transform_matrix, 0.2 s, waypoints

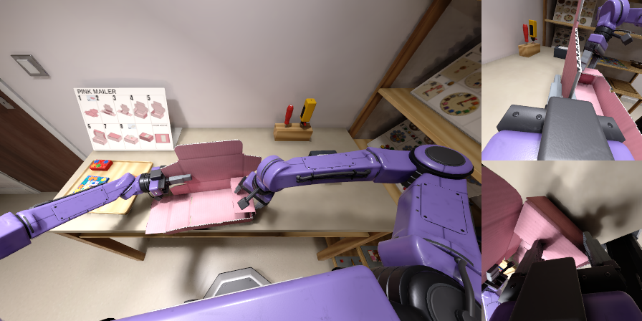R 390 -86 84, 21 26 -94, -63 -70 -34, 82. L 491 120 128, 5 -100 -2, -100 -5 -4, 7. Base. Camera 125 -13 617, 63 -11 -77, -17 -99 0
right matrix: 0.744 -0.634 0.211 0.390 -0.668 -0.696 0.265 -0.086 -0.021 -0.338 -0.941 0.084; gripper: 0.082
left matrix: -0.034 -0.998 0.053 0.491 -0.020 -0.052 -0.998 0.120 0.999 -0.035 -0.018 0.128; gripper: 0.007
base: 0.000 0.000 0.000

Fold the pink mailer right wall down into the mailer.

right matrix: 0.743 -0.639 0.196 0.390 -0.668 -0.692 0.275 -0.086 -0.040 -0.336 -0.941 0.084
left matrix: -0.021 -0.998 0.053 0.491 -0.030 -0.052 -0.998 0.120 0.999 -0.022 -0.029 0.124; gripper: 0.000
